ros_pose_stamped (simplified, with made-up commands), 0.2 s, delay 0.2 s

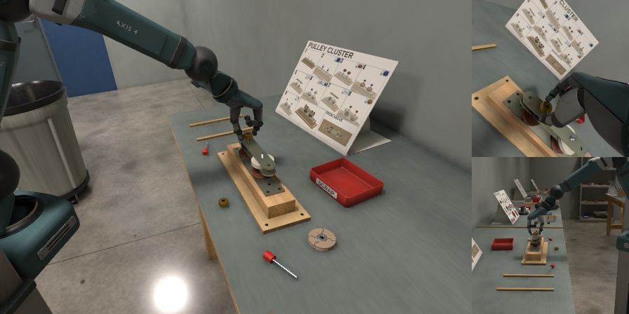R 411 -458 132, 0 0 -100, 59 -81 0, 16, tips 12 25 125, 19 68 126, 7 45 69. Base. Camera -323 -593 505, 84 20 -51, 19 -98 -7
pose: {position: {x: 0.4107, y: -0.4576, z: 0.1323}, orientation: {x: 0.951, y: 0.309, z: 0.000, w: 0.000}}
gripper: {position: 0.0165}
thumb: {thumb_x: 0.0119, thumb_y: 0.0249, thumb_z: 0.1249}
index: {index_x: 0.0186, index_y: 0.0684, index_z: 0.1258}
middle: {middle_x: 0.0067, middle_y: 0.0445, middle_z: 0.0693}
base: {forward: 0.0000, left: 0.0000, turn_left: 0.000}

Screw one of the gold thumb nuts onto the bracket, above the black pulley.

pose: {position: {x: 0.4107, y: -0.4577, z: 0.1324}, orientation: {x: 0.951, y: 0.309, z: 0.000, w: 0.000}}
gripper: {position: 0.0000}
thumb: {thumb_x: 0.0018, thumb_y: 0.0379, thumb_z: 0.1241}
index: {index_x: 0.0281, index_y: 0.0560, index_z: 0.1239}
middle: {middle_x: 0.0066, middle_y: 0.0445, middle_z: 0.0686}
